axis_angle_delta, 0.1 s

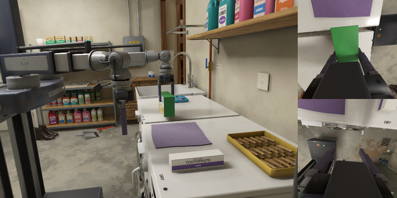R 497 -451 960, 0 0 -100, 0 -100 0, 80. L 732 -54 960, -1 0 -100, -100 -1 1, 59. Camera 514 -1163 1216, 10 97 -22, 99 -12 -5

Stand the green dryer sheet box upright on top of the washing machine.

right position: 0.0 0.0 0.0; rotation: -0.93 -0.36 -0.08 0.1
left position: 0.3 6.5 0.1; rotation: 0.98 -0.12 0.15 0.2; gripper: 5.3
